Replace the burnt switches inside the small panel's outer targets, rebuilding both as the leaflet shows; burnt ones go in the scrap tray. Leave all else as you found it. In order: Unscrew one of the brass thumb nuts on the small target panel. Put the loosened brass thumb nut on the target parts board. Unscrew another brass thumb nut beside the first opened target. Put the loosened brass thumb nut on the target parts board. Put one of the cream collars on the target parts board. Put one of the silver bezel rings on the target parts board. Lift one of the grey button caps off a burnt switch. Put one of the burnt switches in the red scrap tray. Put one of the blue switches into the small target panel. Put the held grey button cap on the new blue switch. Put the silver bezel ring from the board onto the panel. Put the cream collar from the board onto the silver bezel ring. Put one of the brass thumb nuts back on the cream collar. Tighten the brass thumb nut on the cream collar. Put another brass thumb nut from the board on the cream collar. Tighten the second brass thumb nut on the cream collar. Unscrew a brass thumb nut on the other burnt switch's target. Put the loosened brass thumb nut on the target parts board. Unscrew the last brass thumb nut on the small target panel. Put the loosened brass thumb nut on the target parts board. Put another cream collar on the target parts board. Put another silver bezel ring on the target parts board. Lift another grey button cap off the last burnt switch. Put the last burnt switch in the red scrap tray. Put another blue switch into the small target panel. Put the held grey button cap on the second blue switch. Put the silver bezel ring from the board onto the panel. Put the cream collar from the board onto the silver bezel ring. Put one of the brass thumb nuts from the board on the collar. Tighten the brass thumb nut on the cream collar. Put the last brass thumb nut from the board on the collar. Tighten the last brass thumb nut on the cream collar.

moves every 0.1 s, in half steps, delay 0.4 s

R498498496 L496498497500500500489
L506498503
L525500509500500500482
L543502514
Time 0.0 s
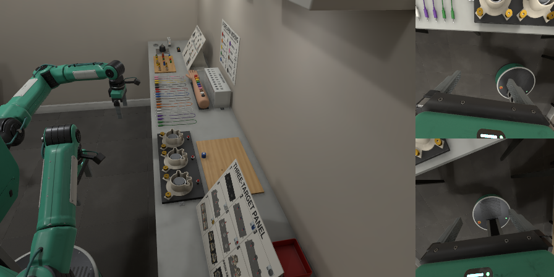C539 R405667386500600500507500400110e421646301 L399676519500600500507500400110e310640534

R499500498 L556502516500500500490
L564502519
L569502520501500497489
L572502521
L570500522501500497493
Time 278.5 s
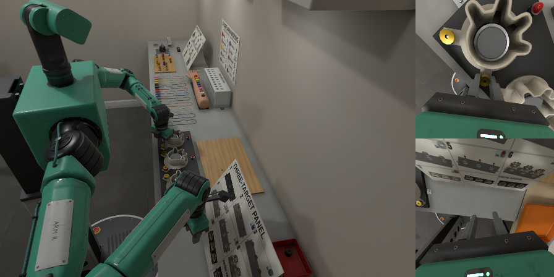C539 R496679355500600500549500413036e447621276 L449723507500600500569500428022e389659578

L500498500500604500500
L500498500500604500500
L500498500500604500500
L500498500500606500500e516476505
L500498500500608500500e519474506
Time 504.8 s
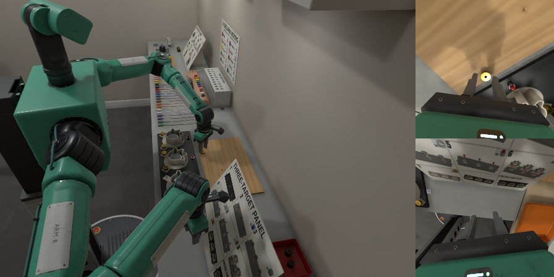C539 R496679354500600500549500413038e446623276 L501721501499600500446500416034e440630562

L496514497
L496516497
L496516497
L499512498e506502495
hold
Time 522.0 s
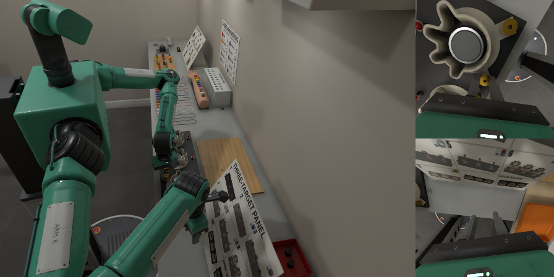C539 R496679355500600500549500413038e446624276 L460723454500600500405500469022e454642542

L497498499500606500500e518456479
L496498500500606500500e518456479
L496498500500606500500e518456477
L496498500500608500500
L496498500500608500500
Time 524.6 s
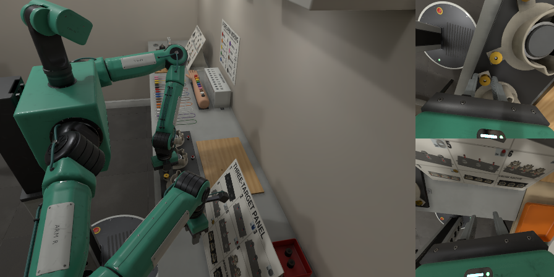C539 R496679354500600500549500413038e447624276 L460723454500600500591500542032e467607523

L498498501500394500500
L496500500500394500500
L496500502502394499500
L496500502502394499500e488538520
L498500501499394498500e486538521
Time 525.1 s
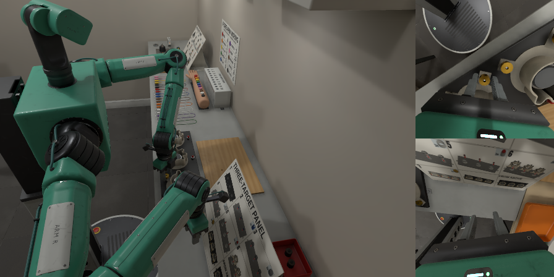C539 R496679355500600500549500413038e447624276 L460723454500600500543500590032e465615530

L497498499499394498500e484540522
L496498502500394500500e483542520
L498498501500394500500
L498500501500396500500
L498498501500394500500
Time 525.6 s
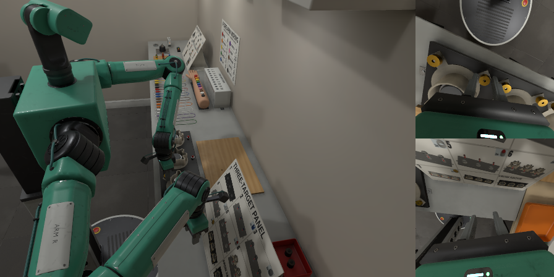C539 R496679354500600500549500413038e446624276 L460723454500600500448500586032e461626536

L498500501500394500500
L496500500500396500500e480540510
L496500500500394500500e481540507
L498498501500394500500e480542508
L500500500500396500500
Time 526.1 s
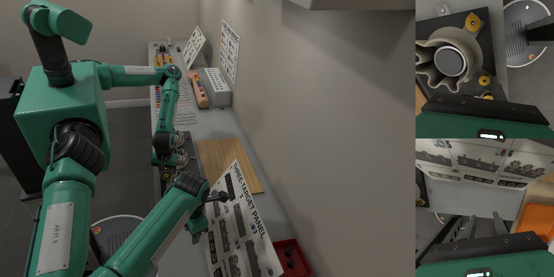C539 R496679354500600500549500413038e446624276 L460723454500600500400500494032e455640542

L500498500500396500500
L498500501500394500500
L496500502502394499500e474544502
L496500500502394499500e475542500
L497498499499394498500e472544499
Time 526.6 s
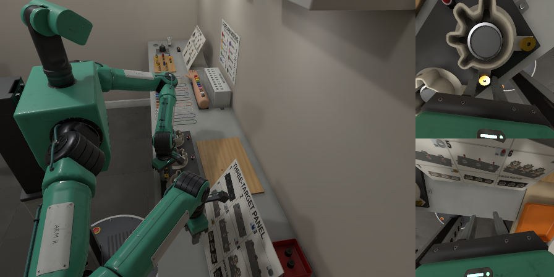C539 R496679354500600500549500413038e446624276 L460723453500600500441500419032e450649544

L497500499499394498500e470548500
L498500501500396500500e470548495
L498500501500394500500e469548493
L498498501500402500500
L496498502502438499500
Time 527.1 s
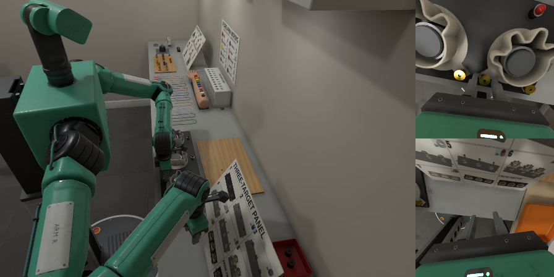C539 R496679354500600500549500413038e446623276 L460723453500600500534500406032e443662545

hold
L498498501499498498500
hold
hold
L498500501500500500468
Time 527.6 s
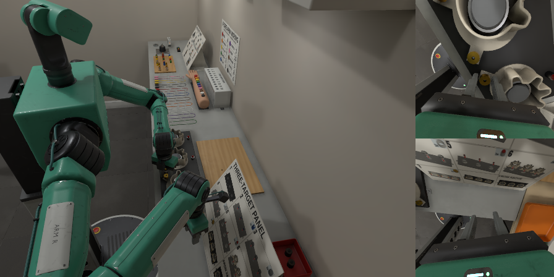C539 R496679354500600500549500413038e446623276 L460723454499600500593501464032e436673543

hold
hold
hold
hold
hold
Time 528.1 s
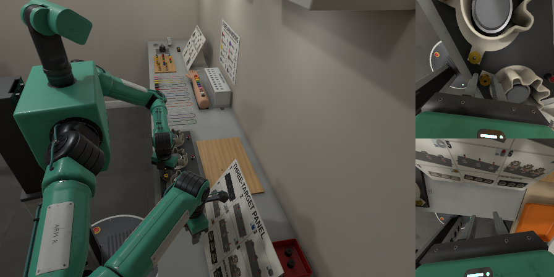C539 R496679354500600500549500413038e447623276 L460723454500600500594500465023e435674543

L497498499500544500500
L497498499500588500500e531458507
L497498499500604500500e535448507
L496500500500606500500e534450505
L496500502500606500500e531452504
L496500502500604500500e530452500
L496498502500606500500e529452499
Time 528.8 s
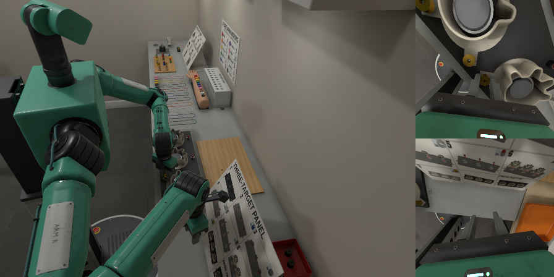C539 R496679355500600500549500413038e447623276 L460723454500600500578500438022e438669544

L496498502500606500500e528452497
L496498502500606500500e527454495
L496498502500604500500e526454493
L498498501500606500500e525452492
L498498501500606500500e524454490
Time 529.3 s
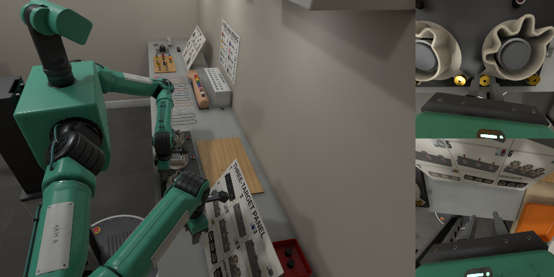C539 R496679354500600500549500413038e446624276 L460723454500600500492500400022e446656545

L498498501500604500500e523456488
L496498502500604500500e522456486
L496498500500606500500e521456484
L496498500500606500500e520458483
L496498500500606500500e520456483
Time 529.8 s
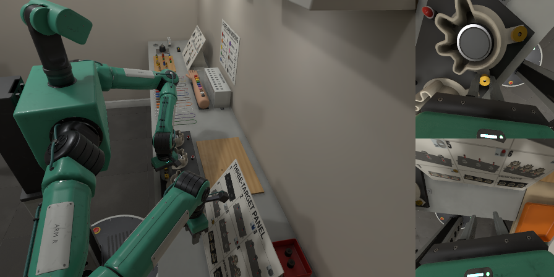C539 R496679354500600500549500413038e446623276 L460723454500600500413500451022e453644543

L496498500500606500500e519456481
L496498500500606500500e518458479
L496498500500606500500e518458477
L496498500500606500500e517458476
L496498500500606500500e516458474
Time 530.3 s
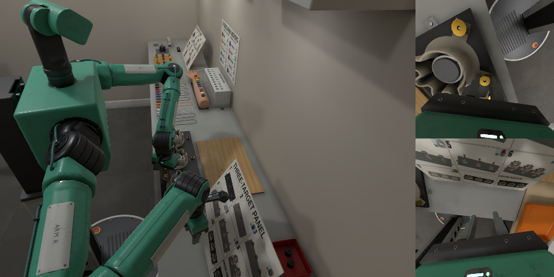C539 R496679354500600500549500413038e446624276 L460723454500600500416500554022e460629538

L496498500500606500500e515460472
L496498500500606500500e514460470
L496498500500604500500
L497498499500606500500
L496498500500606500500
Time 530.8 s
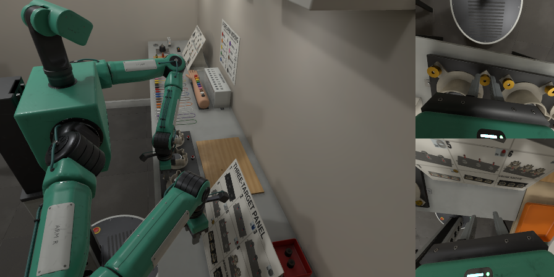C539 R496679354500600500549500413038e446624276 L460723454500600500488500599022e463620533

L496498500500598500500
L496498500500562500500
L496498500500524500500
hold
hold
